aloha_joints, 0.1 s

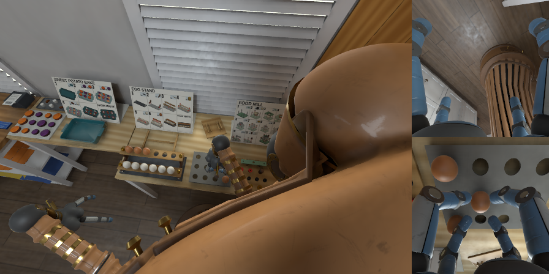R joints 11 -27 -1 127 0 -101 -13, 327 -279 75, 0 0 -100, 100 6 0, 50, tips 0 -35 179, 35 0 179, 0 35 179, -35 0 179. L joints -3 -6 27 118 3 -113 127, 434 418 131, 0 0 -100, 86 -50 0, 195, tips 0 110 179, 110 0 179, 0 -110 179, -110 0 179. Torso joints 562. Base. Camera 88 -36 990, 42 -28 -86, -56 -83 0
[-0.047, -0.107, 0.473, 2.068, 0.055, -1.974, 2.213, 1.00, 0.000, 0.110, 0.179, 0.110, 0.000, 0.179, 0.000, -0.110, 0.179, -0.110, 0.000, 0.179, 0.185, -0.467, -0.018, 2.224, -0.005, -1.755, -0.233, 0.26, 0.000, -0.035, 0.179, 0.035, 0.000, 0.179, 0.000, 0.035, 0.179, -0.035, 0.000, 0.179, 0.562, 0.000, 0.000, 0.000]

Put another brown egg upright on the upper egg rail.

[-0.047, -0.106, 0.473, 2.067, 0.055, -1.974, 2.213, 1.00, 0.000, 0.110, 0.179, 0.110, 0.000, 0.179, 0.000, -0.110, 0.179, -0.110, 0.000, 0.179, 0.184, -0.469, -0.016, 2.181, -0.005, -1.711, -0.233, 0.26, 0.000, -0.035, 0.179, 0.035, 0.000, 0.179, 0.000, 0.035, 0.179, -0.036, 0.000, 0.178, 0.562, 0.000, 0.000, 0.000]
